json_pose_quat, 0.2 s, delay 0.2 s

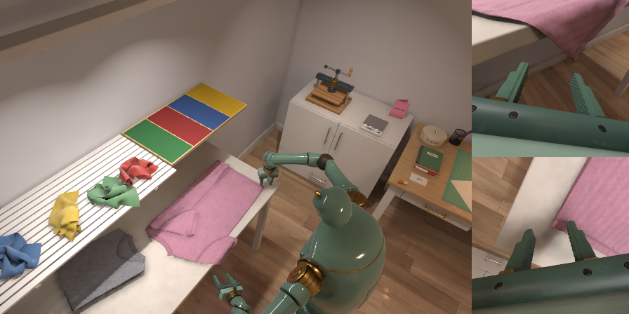R 594 -294 817, 0 0 -100, 68 73 0, 46. L 455 285 732, 86 -42 -30, -50 -80 -32, 61. Base. Camera 46 906 2302, 39 -60 -70, -79 -61 8
{"right": {"position": [0.594, -0.294, 0.817], "rotation": [0.000, 0.367, 0.930, 0.000], "gripper": 0.046}, "left": {"position": [0.455, 0.285, 0.732], "rotation": [0.034, 0.745, -0.311, 0.589], "gripper": 0.061}, "base": [0.000, 0.000, 0.000]}

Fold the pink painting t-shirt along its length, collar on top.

{"right": {"position": [0.594, -0.295, 0.817]}, "left": {"position": [0.459, 0.276, 0.730], "rotation": [0.124, 0.725, -0.295, 0.610], "gripper": 0.071}}
